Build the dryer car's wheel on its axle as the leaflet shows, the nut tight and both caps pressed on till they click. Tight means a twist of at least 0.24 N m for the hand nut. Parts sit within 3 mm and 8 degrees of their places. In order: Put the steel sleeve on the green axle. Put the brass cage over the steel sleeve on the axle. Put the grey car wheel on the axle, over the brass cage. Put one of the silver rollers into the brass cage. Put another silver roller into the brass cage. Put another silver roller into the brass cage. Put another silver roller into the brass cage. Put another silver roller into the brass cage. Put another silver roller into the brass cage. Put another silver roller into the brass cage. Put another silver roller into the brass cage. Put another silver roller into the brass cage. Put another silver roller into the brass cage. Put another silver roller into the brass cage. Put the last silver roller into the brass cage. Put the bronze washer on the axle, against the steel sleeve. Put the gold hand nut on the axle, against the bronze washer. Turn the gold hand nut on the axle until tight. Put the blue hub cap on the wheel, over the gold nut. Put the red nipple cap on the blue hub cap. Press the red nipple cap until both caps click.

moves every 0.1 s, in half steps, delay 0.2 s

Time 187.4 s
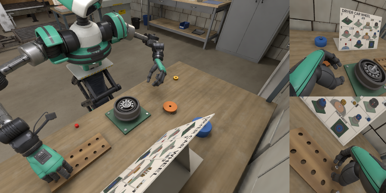C543 R426641302500600500586500448021t515528625i524564626m506565625r490541566l478540559e342585370 L511619409446567449431500572028t515475624i524432625m506432625r490459566l478460560e516611534

Rt500506500i500494500m500495500
Rt500505500i500493500m500495500
Rt500506500i500493500m500495500
Rt500506500m500495500
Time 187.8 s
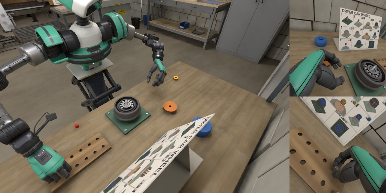C543 R426641302500600500585500448008t515534625i524556626m506559625r490541566l478540559e342585370 L511619409446567449431500572028t515475624i524432625m506432625r490459566l478460560e516611534

Rt500502500m500499500
R500498500t500507497i499495498m500497498r500500499
R500484500t501512495i498493497m500495497r500500497l501500498
R502464501t502516494i498493497m499493496
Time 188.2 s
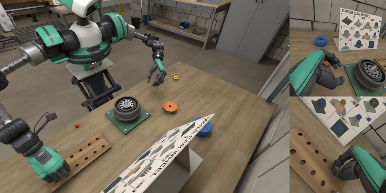C543 R426641302500600500586500448004t515536625i524552626m506557626r490541566l478540559e342585370 L511619409446567449431500572028t515475624i524432625m506432625r490459566l478460560e516611534

R508440507r500500497l501500497
R517426520i498493497m499492496r500500497
R537432549m500491496l500500498
R557448579r499500497l500500498
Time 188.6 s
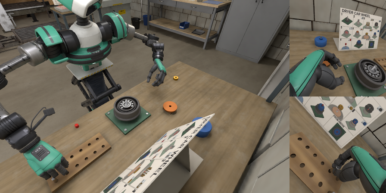C543 R428631304500600500586500448000t515538624i524551625m505557625r491541562l479540557e342583370 L511619409446567449431500572028t515475624i524432625m506432625r490459566l478460560e516611534

R572462598e505486497
R578468604r500500497l500501498
R580472605
R578474606r500501497l500501498
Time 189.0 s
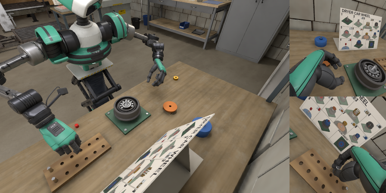C543 R441622322500600500585500448000t515538624i524550625m506557625r490540559l479540554e343581369 L511619409446567449431500572028t515475624i524432625m506432625r490459566l478460560e516611534

R574472605
R574470605l500501498
R574470605e558486483
R575470607r500501499e568480484
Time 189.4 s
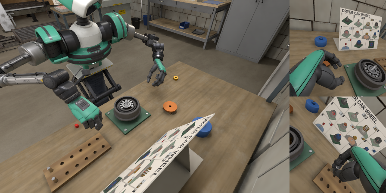C543 R456616343500600500585500448000t515538624i524550625m506557625r490541557l478541552e351580366 L511619409446567449431500572028t515475624i524432625m506432625r490459566l478460560e516611534

R574472605e576478486
R572478598
R556504576
R538526552
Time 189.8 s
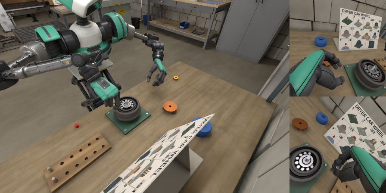C543 R471611364500600500585500448000t515538624i524550625m506557625r490542556l478542551e366576363 L511619409446567449431500572028t515475624i524432625m506432625r490459566l478460560e516611534

R517540526
R505538510
R499524502
hold
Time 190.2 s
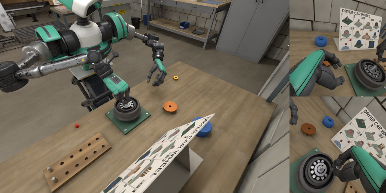C543 R476618371500600500585500448000t515538624i524550625m506557625r490542556l478542551e372578363 L511619409446567449431500572028t515475624i524432625m506432625r490459566l478460560e516611534

hold
hold
R498502499
R499504497i499495498m500490495r500501500
R500506500
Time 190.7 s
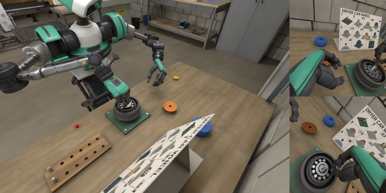C543 R476619371500600500586500448000t515538624i524550625m506557625r490542556l478542551e372579363 L511619409446567449431500572028t515475624i524432625m506432625r490459566l478460560e516611534

R500506500
R500508500
R501508498
R501512498
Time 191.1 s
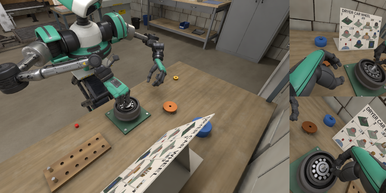C543 R476620371500600500586500448000t515538624i525550625m506557625r490543556l478542551e372580363 L511619409446567449431500572028t515475624i524432625m506432625r490459566l478460560e516611534

R500516500
R500522500
R500524500
R500516500
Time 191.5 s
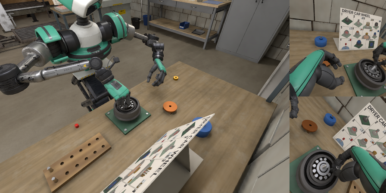C543 R476623370500600500586500448000t515538624i525550625m506557625r490543556l478542551e372581363 L511619409446567449431500572028t515475624i524432625m506432625r490459566l478460560e516611534

hold
hold
Rt500510497i498497499m499492496
Rt500503499i499499500m500497499
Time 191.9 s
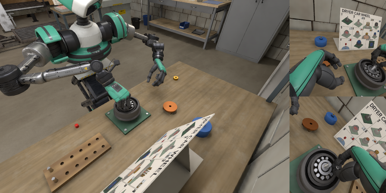C543 R476626370500600500586500448000t515538624i525550625m506557625r490543556l478542551e372582363 L511619409446567449431500572028t515475624i524432625m506432625r490459566l478460560e516611534

Rt500499500i500501500m500501500
Rt500499500
Rt500498500i501502500m500502500
R500496500t500498500i500503500m500502500
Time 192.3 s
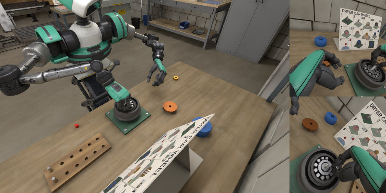C543 R476626370500600500586500448003t515537624i525551625m506559626r490543556l478542551e371582363 L511619409446567449431500572028t515475624i524432625m506432625r490459566l478460560e516611534

R500486500t500494500i501508500m500505499r500499501l500499501
R499470497t500489500i500517500m500511499r500498504l500500503
R492448491t500491500i500516499m500509499r500499504l501498505e494476500
R481438481i499510500m500504500r500499507l500499503e479470502
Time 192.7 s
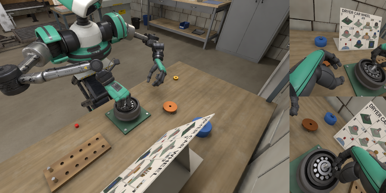C543 R476623370500600500585500448016t515531624i525559625m506564625r490542557l478541552e372581363 L511619409446567449431500572028t515475624i524432625m506432625r490459566l478460560e516611534

R450460451i499502500l501498504
R420492420r500499505
R401518400l501499503
R396520396
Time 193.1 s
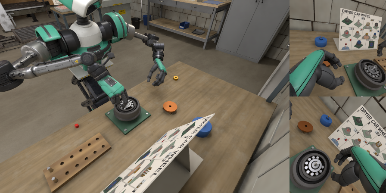C543 R467615361500600500585500448028t515526624i524568625m506569625r490540564l479539557e361578364 L511619409446567449431500572028t515475624i524432625m506432625r490459566l478460560e516611534

R398520397
R400522399l500500501
R400522399
R398522399
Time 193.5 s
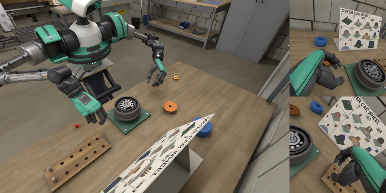C543 R444620338500600500586500448028t515525624i524568625m506568625r490540566l479539559e343581369 L511619409446567449431500572028t515475624i524432625m506432625r490459566l478460560e516611534

R396522396
R398520397
R400522399
R403530407
